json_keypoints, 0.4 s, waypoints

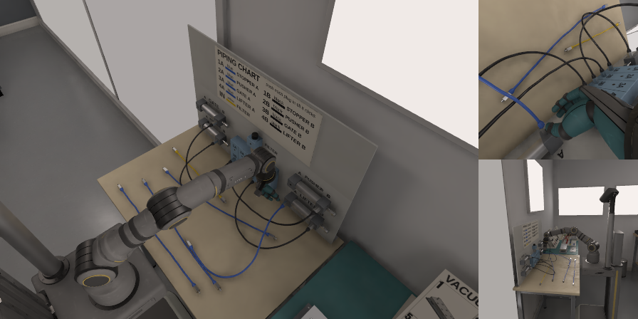R 616 -113 123, 30 -58 -75, 1 79 -61, 21, tips 12 23 104, 18 56 105, 3 56 106. Base. Camera 106 -515 1058, 43 49 -75, 76 -65 1
{"arm": {"points": [580.1, -42.9, 213.4, 616.2, -129.2, 135.5, 616.4, -97.1, 110.7], "thumb": [12.0, 22.9, 104.3], "index": [17.9, 56.0, 105.4], "middle": [3.2, 56.1, 105.5]}, "base": [0.0, 0.0, 0.000]}

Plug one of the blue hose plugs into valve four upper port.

{"arm": {"points": [472.2, -30.3, 285.6, 520.2, -90.3, 191.2, 501.6, -59.9, 171.3], "thumb": [11.7, 23.2, 103.7], "index": [17.7, 56.3, 105.7], "middle": [3.2, 56.0, 105.5]}, "base": [0.2, 0.0, 0.000]}
